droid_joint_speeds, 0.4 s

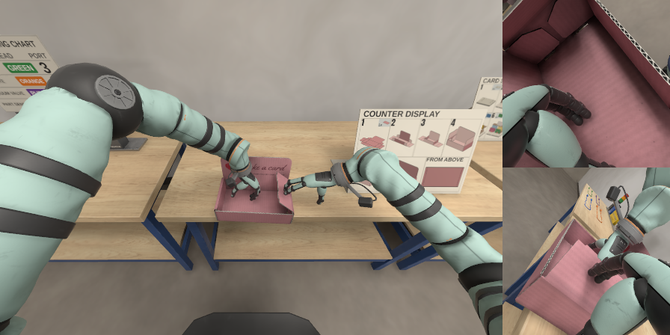R joints 36 52 -19 112 114 -84 -10, 447 -158 952, 5 20 -98, 22 95 21, 81, tips 13 -13 102, 18 92 102, 3 93 103. L joints 121 21 -135 81 -38 38 130, 495 29 889, -7 41 -91, -16 89 42, 59, tips 12 -3 104, 18 -74 106, 3 -76 105. Torso joints 246. Base. Head 0 37. Camera 141 -2 1375, 72 0 -70, 0 -100 0

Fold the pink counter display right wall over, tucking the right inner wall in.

[0.05, -0.01, -0.04, -0.02, 0.01, -0.04, 0.00, 0.00, 0.000, 0.016, 0.008, 0.000, -0.018, 0.010, 0.000, -0.030, 0.007, 0.00, 0.00, 0.00, 0.00, 0.00, 0.00, 0.00, 0.15, 0.000, 0.000, 0.000, 0.000, -0.003, -0.003, 0.002, 0.003, 0.001, 0.000, 0.000, 0.000, 0.000, 0.00, 0.00]
